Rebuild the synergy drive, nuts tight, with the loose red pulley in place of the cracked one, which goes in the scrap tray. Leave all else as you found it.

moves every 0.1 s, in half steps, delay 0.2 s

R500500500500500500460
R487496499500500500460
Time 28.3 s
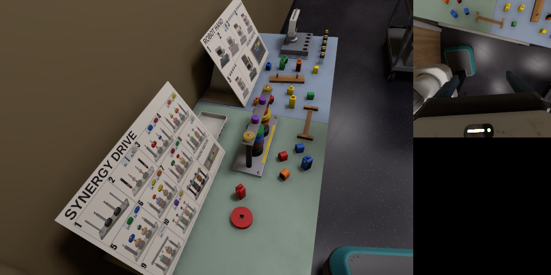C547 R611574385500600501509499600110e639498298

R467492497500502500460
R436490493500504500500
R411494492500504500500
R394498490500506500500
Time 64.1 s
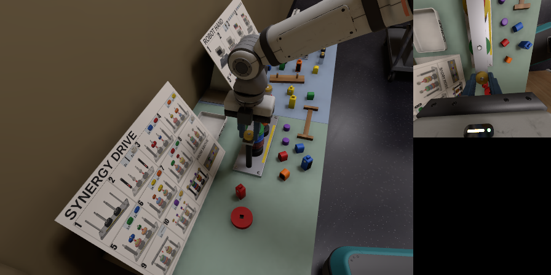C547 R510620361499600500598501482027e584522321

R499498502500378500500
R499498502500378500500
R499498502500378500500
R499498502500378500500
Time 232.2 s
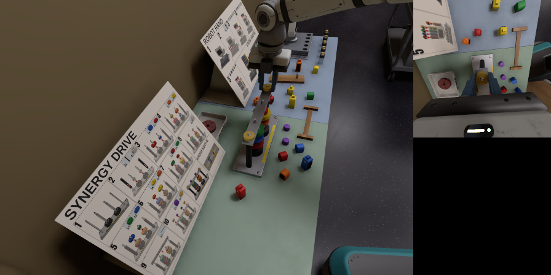C547 R530620412499600501582501443027e590533346

R502500501500622500500
R502500501500620500500
R502500501500610500500
R502500501500592500500
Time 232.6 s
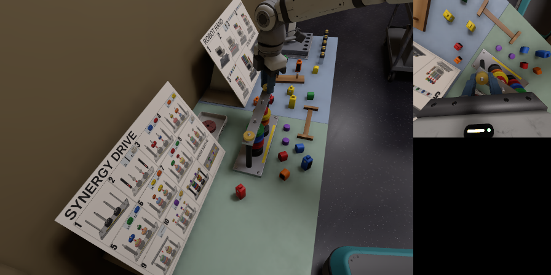C547 R530621412499600501512501401027e590533346

R502500501500562500500
R502500501500530500500
hold
hold
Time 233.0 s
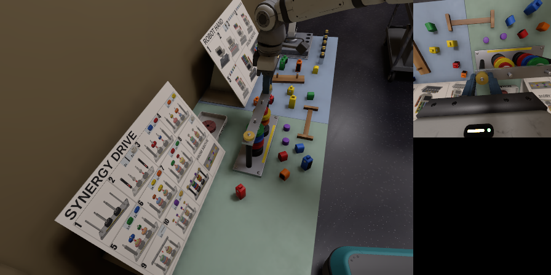C547 R530621412499600501458500409027e590533346

R502500501500500500510
hold
hold
hold
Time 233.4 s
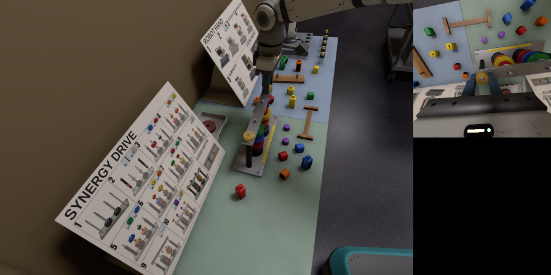C547 R530621412499600501456500410027e590533346

R500498500500494500500
R498498499500472500500
R500498500500446500500
R500500500500414500500
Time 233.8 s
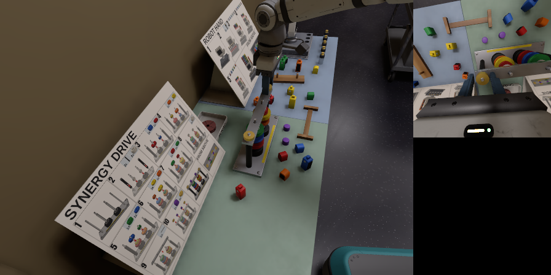C547 R531620412499600501463500407037e590533347

R500500500500392500500
R500500500500382500500
R501500498500380500500
R501500498500378500500
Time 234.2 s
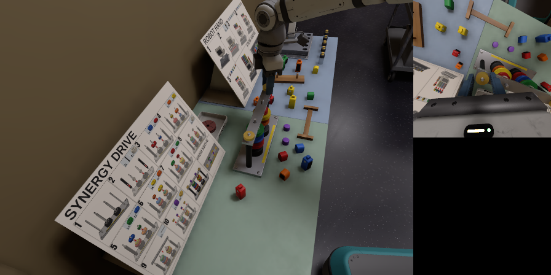C547 R530621412499600501529501404037e590533346

R500500500500378500500
R500500500500378500500
R500500500500380500500
R500498500500380500500
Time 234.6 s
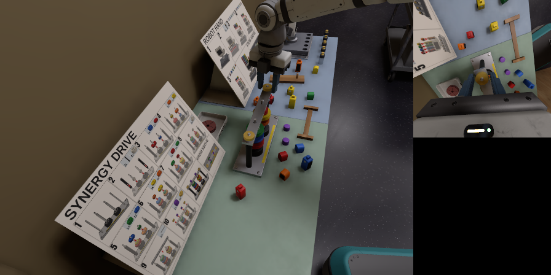C547 R530621412499600501591501458037e590533346

R500498500500378500500
R500500500498378499500
R503500499500378500500
R500500500500380500500
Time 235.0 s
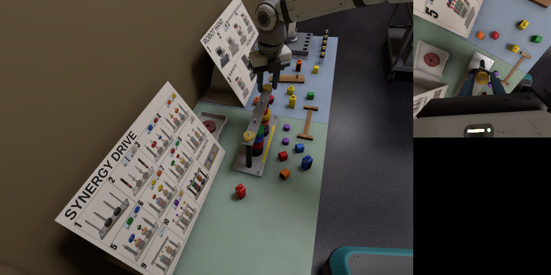C547 R530620412499600501592501539037e590533346

R500498500500380500500
R500500500500378500500
R500500500500378500500
R502500501502378501500
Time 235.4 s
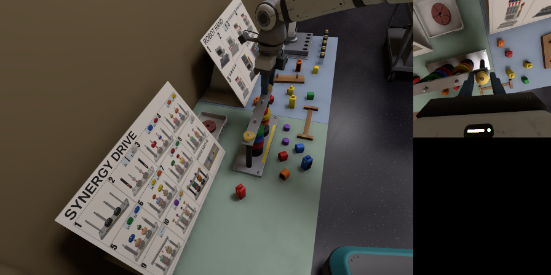C547 R530621412499600500533500594037e590533347

R500500500500380500500
R500500500500380500500
R500498500500380500500
R500498500502378501500
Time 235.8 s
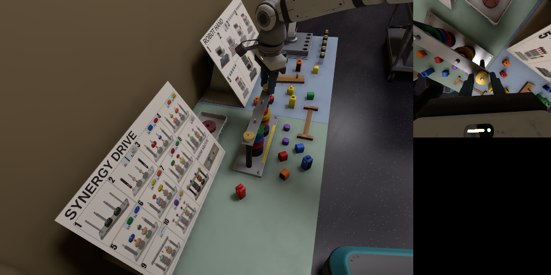C547 R530621412499600500453500588037e590534347

R500498500502378501500
R500500500500378500500
R500500500500382500500
R500500500500398500500
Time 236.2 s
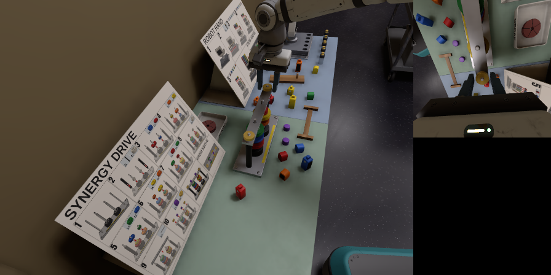C547 R530620412499600500403499523037e590533346

R500500500500422500463
R500500500500454500500
hold
hold
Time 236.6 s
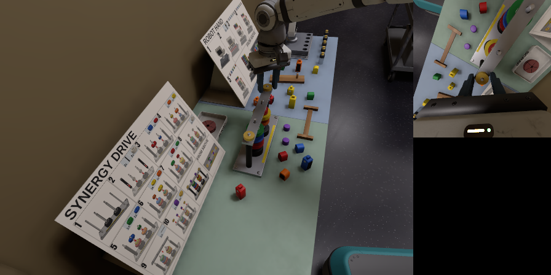C547 R530621412499600500405500468036e590534347

hold
hold
R500498500500506500500
R500498500500528500500
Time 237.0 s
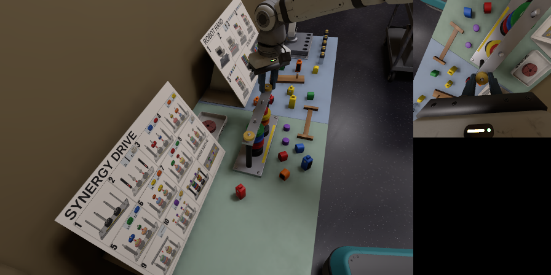C547 R530621412499600500406500467027e590533347

R500498500500554500500
R500498500500586500500
R500498500500608500500
R500498500500618500500
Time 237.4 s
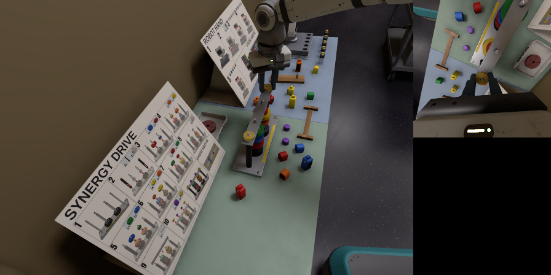C547 R530621412499600500400499500027e590534347

R500498500500620500500
R500498500500622500500
R500498500500622500500
R500498500500622500500
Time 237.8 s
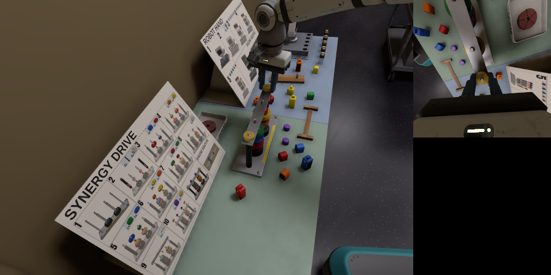C547 R530621412499600500432499573027e590533347

R500498500500620500500
R500498500500620500500
R500498500500622500500
R500498500500622500500
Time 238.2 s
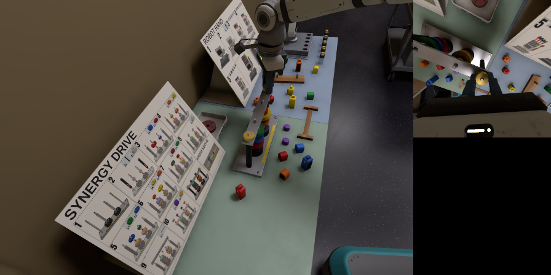C547 R530621412499600500508500600027e590533347

R500498500500622500500
R500498500500622500500
R500498500500622500500
R500498500500620500500
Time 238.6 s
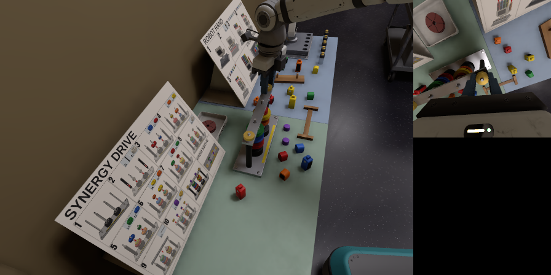C547 R530621412499600501580500560027e590533346

R500498500500620500500
R500498500500622500500
R502498501500622500500
R502498501500622500500
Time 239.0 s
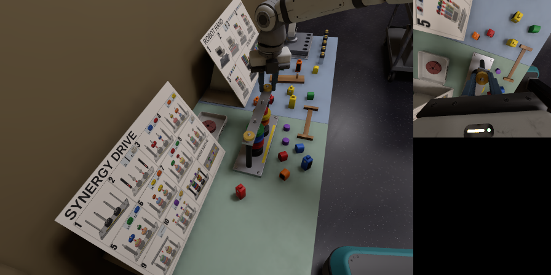C547 R530621412499600501598501481027e590533346

R502498501500622500500
R502498501500622500500
R502498501500620500500
R502498501500620500500
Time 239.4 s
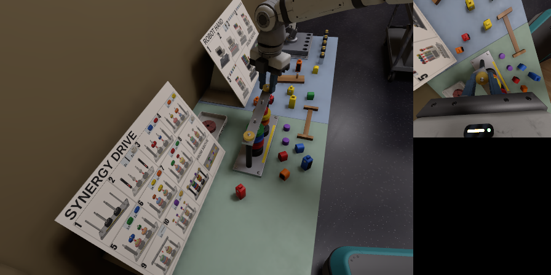C547 R530621412499600501552501414027e590533346

R502498501500618500500
R502498501500602500500
R502498501500580500500
R502498501500546500500
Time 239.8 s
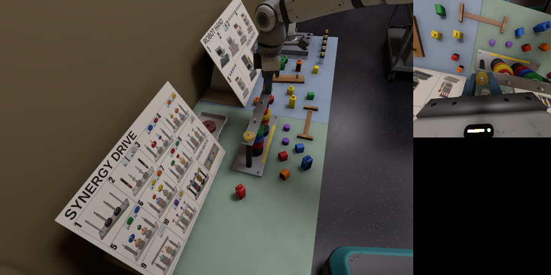C547 R530621412499600500476500403027e590533347

hold
hold
R502498501500500500500
hold
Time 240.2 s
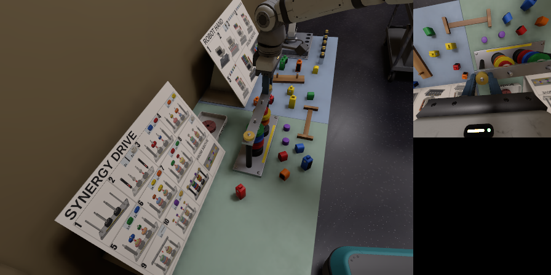C547 R530621412499600500456500410027e590533347

hold
R502498501500500500510
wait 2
R501500498500498500500
hold
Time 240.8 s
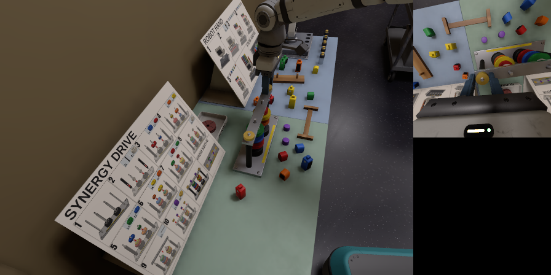C547 R531621412499600500456500410037e590533347

hold
R500498500500486500500
R500498500500460500500
R500500500500428500500
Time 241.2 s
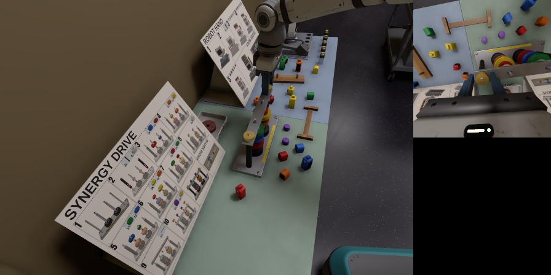C547 R531621412499600501459500409037e590533346

R500500500500402500500
R500500500500386500500
R500500500500380500500
R500500500500378500500
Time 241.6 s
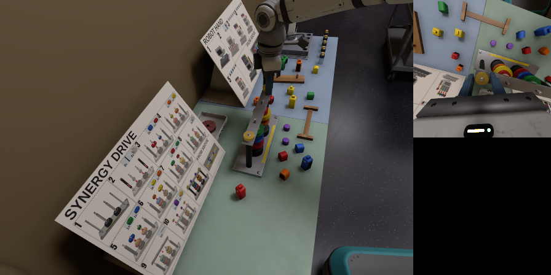C547 R530621412499600501519501402037e590533346

R500500500500378500500
R502500501500378500500
R502498501500380500500
R500498500500380500500
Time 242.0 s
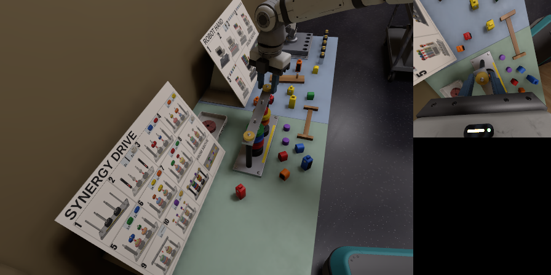C547 R530621412499600501586501448037e590533346

R500500500500378500500
R500500500500378500500
R500500500500378500500
R501500498500380500500
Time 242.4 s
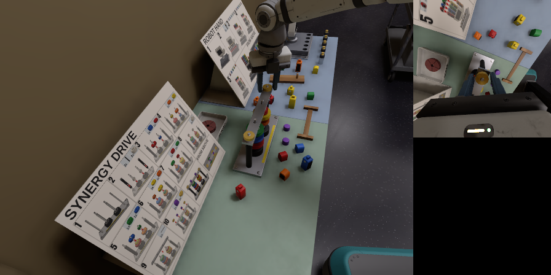C547 R530621412499600501596501529037e590533346

R501500498500380500500
R500500500500378500500
R500498500500378500500
R500500500500378500500
